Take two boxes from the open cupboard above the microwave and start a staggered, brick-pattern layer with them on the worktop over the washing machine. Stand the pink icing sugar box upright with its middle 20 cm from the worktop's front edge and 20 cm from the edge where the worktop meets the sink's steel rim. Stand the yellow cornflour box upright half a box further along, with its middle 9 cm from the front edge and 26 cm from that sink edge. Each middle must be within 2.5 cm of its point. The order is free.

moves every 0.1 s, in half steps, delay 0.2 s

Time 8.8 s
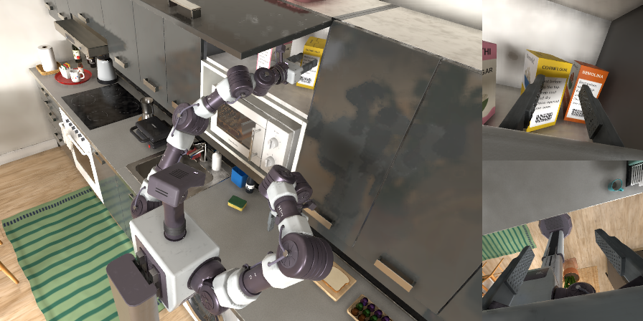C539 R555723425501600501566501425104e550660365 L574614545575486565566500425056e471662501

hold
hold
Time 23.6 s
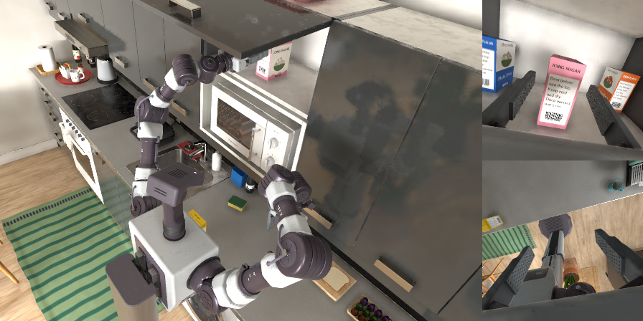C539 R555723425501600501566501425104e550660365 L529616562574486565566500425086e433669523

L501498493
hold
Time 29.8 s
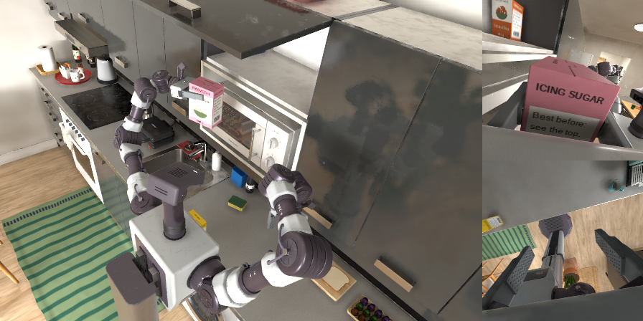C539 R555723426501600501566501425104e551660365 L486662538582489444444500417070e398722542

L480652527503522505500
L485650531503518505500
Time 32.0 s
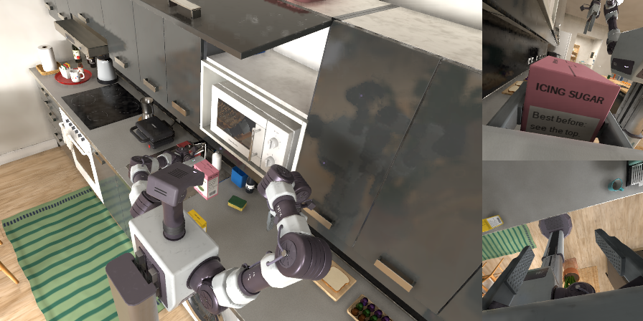C539 R554723425501600501566501425104e550660365 L487776560565486426425500434070e410760544

L503492496
hold
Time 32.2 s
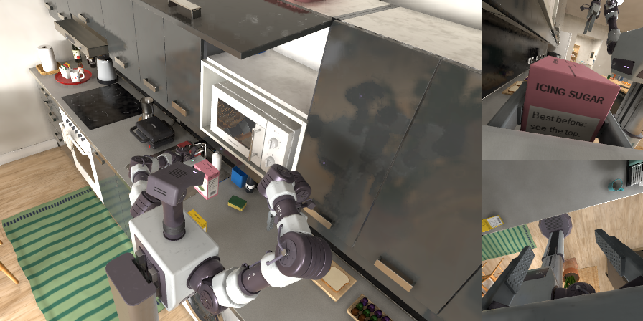C539 R555723426501600501566500425104e550660365 L487776561565486426425500434070e410760544

L502492495
hold
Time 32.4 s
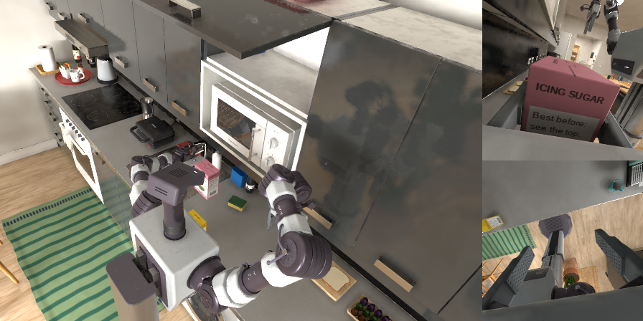C539 R555723426501600501566500425104e550660365 L487776561565486426425500434070e410760544

hold
hold
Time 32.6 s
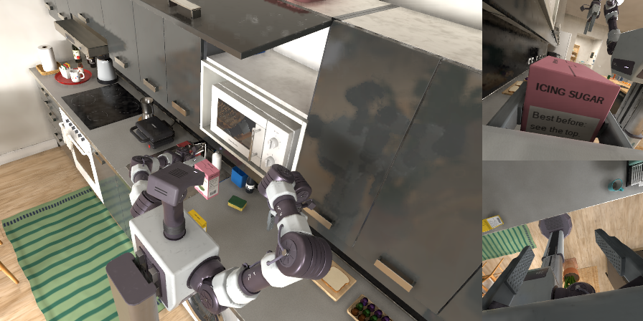C539 R555723426501600501566501425104e550660365 L487776561565486426425500434070e410760544

R500502496 L500496496
R500510496e503508505 L499504494e505512502
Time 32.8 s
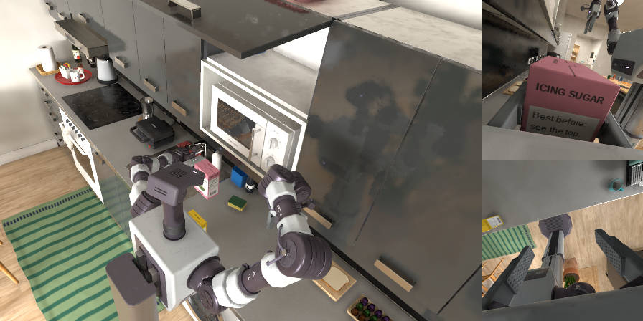C539 R555723426501600501566501425104e550660365 L488776561565486426425500434070e410760544

R499520494e501520506 L499514494e505522502
R499530494e501532506 L499526494e505536502
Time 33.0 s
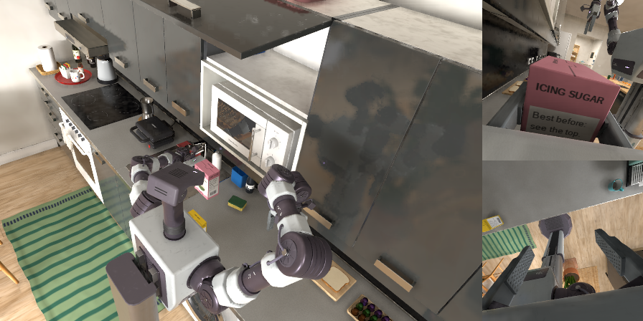C539 R555724426501600501566500425104e551660365 L488777561565486426425500434070e410760544

R499540494e501540506 L500534496e507544501
R500550496e506546506 L500544496e509550500
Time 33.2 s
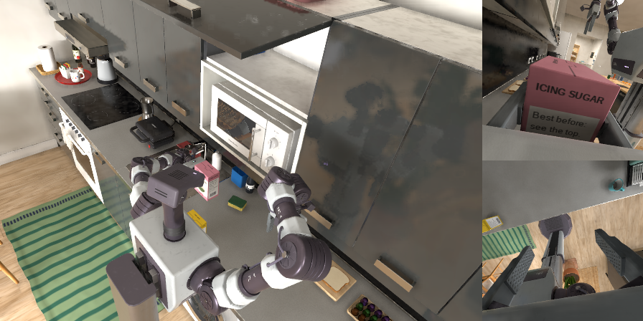C539 R555727426501600501566501425104e551663365 L487780561565486426425500434070e410763544

R500558496e509552504 L502552495e510554501
R500554496e507550505 L502548495e509554500
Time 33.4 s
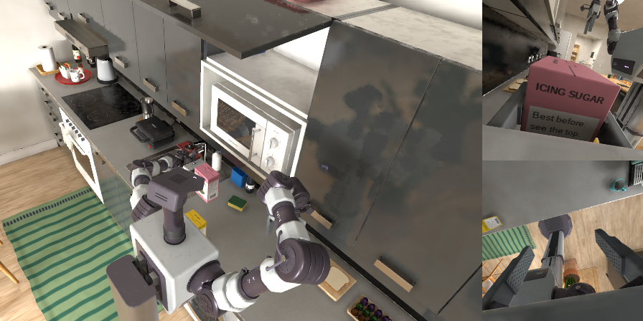C539 R555732426501600501566500425104e551668365 L487785561565486426425500434070e410768544

R499550494e505548504 L501544493e507552501
R499542494e500544504 L499536494e504546500
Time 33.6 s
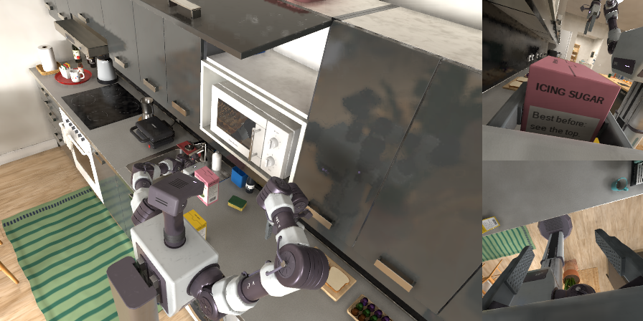C539 R555738426501600501566500425104e552673365 L488790561565486426425500434070e411773544

R499542494e500544504 L499536494e504546500
R499544494e501544506 L497538495e505548502
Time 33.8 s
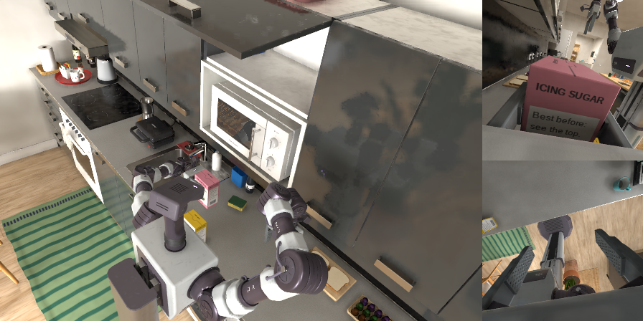C539 R555742426501600501566501425104e552678365 L488795561565486426425500434070e411777544

R499544494e501544506 L500538496e505548502
R500546496e501546506 L500540496e507550501
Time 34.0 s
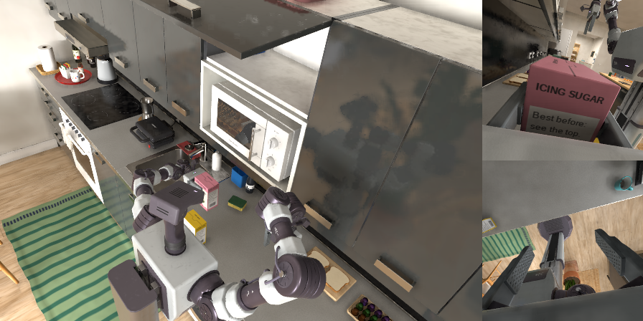C539 R555745426501600501566501425104e552680365 L488798561565486426425500434070e411779544

R500542496e499544507 L502538495e505548502
R500544496e501546506 L500540496e505550502
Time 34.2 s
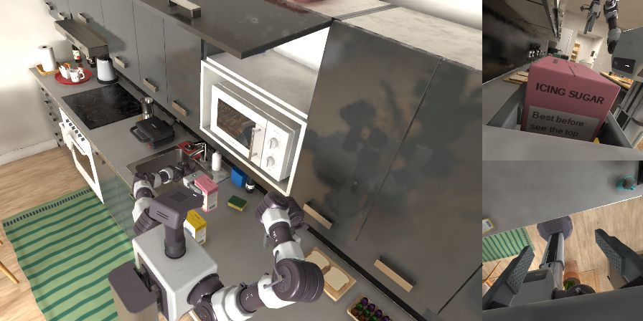C539 R555751426501600501566501425104e552686365 L487803561565486426425500434070e411786544

R499546494e501546506 L500540496e505550502
R497548495e501546506 L500542496e505550502
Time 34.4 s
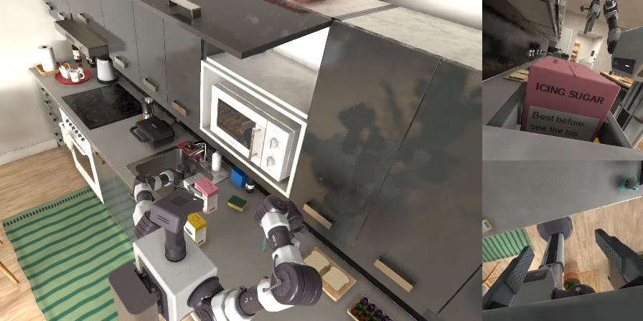C539 R555755426501600501566500425104e552691365 L488808561565486426425500434070e411791544

R499546494e501546506 L499542494e505550502
R500544496e501544506 L500540496e504548500
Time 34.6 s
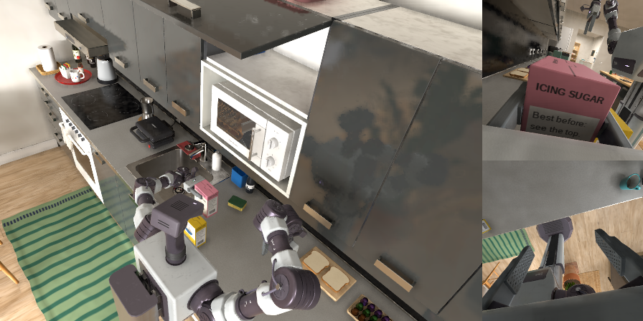C539 R555760426501600501566500425104e552696365 L487813561565486426425500434070e411795544

R500542496e501544506 L500536496e504548500
R500542496e499544507 L500536496e504546500
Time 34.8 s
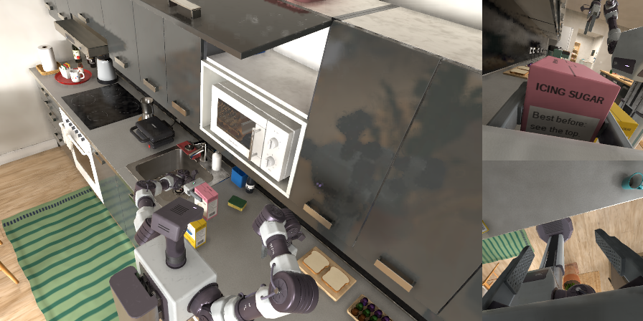C539 R555764426501600501566500425104e552700365 L487817561565486426425500434070e411800544

R499546494e501546506 L499540494e504548500
R500546496e500546504 L500542496e505550502
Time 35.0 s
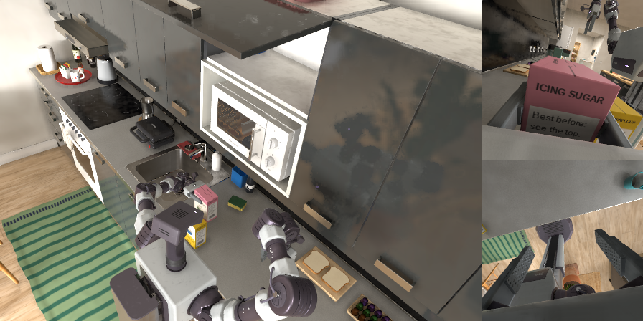C539 R555769426501600501566500425104e552704365 L488821561565486426425500434070e411804544

R500544496e498544505 L500538496e504548500
R500536496e495540507 L502530495e503544501
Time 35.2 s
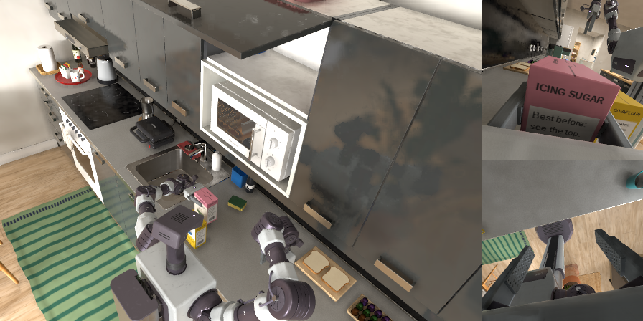C539 R555772426501600501566500425104e552707365 L487825561565486426425500434070e411806544

R497526495e493534508 L500520496e500536500
R497514495e495520507 L500508496e503524501
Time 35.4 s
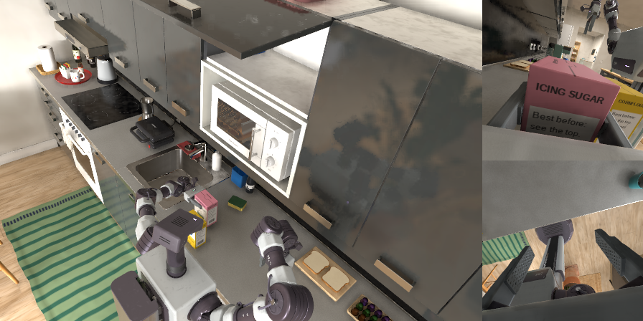C539 R555776426501600501566500425104e552711365 L487829561565486426425500434070e411811545

hold
hold
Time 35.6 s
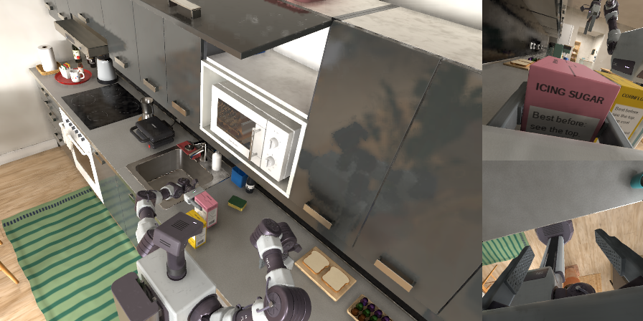C539 R554779426501600501566501425104e550716365 L488832561565486426425500434070e410815545

hold
hold
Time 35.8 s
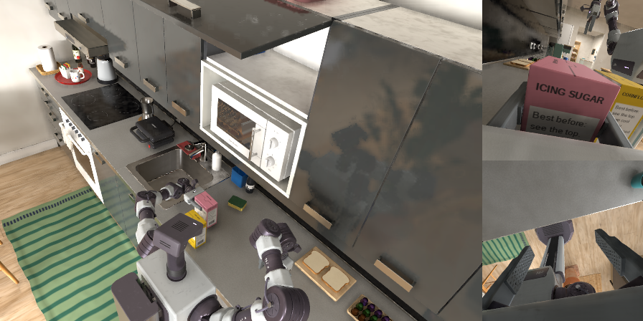C539 R554779426501600501566501425104e550716365 L487832561565486426425500434070e410815544

L500496496
R500500496
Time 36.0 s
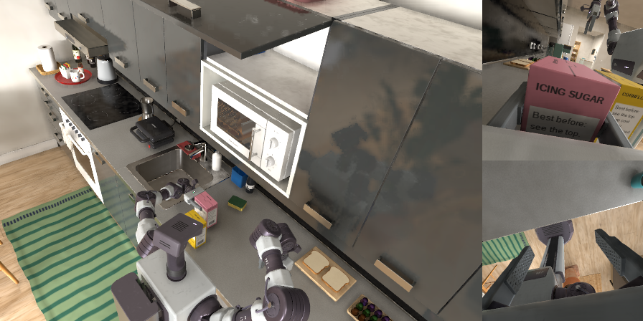C539 R554779426501600501566501425104e550716365 L488832561565486426425500434070e410816545

L499500494
L501506493
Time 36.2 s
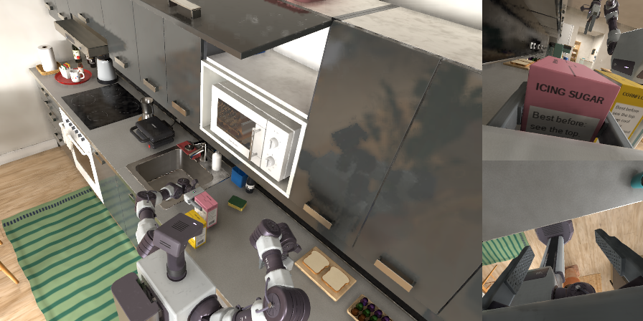C539 R555779426501600501566501425104e550716365 L488832561565486426425500434070e410816544

L501510493
L499512494500500500516
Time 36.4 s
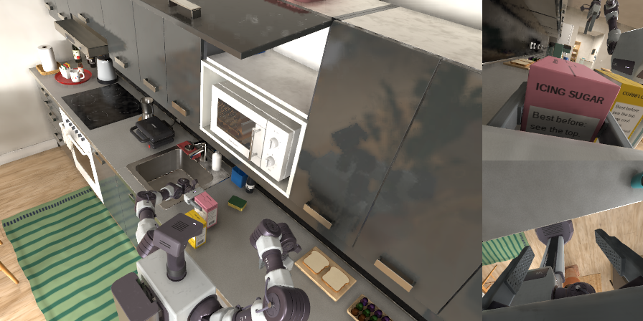C539 R555779426501600501566501425104e550716365 L487833561565486426425500434070e410816544

L497506495
hold
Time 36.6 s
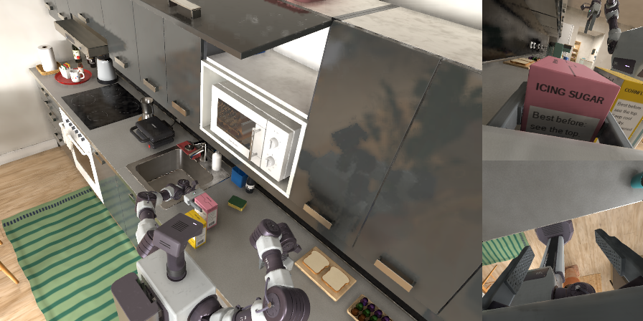C539 R555779426501600501566501425104e550716365 L488834561565486426425500434070e411817544

hold
hold
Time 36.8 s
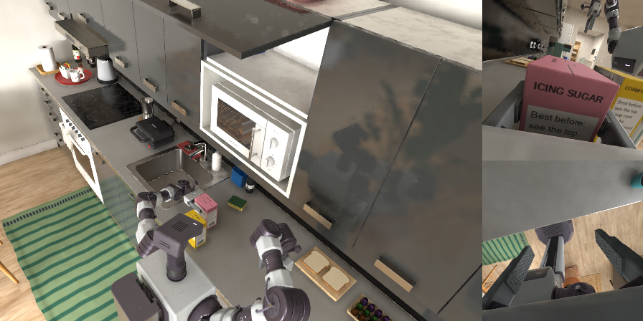C539 R555779425501600501566501425104e550716365 L487834560565486426425500434084e411817544

hold
L499496498
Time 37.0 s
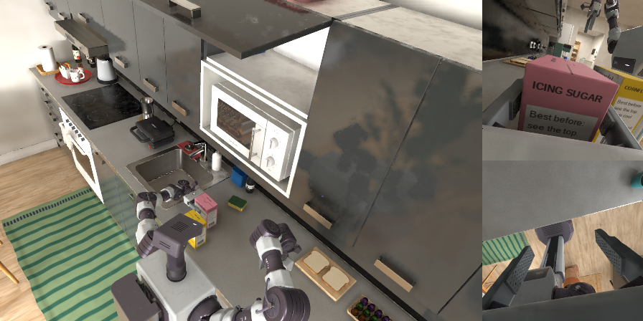C539 R555779425501600501566501425104e550716365 L487835560565486426425500434086e411817544

L497480499
L494460501
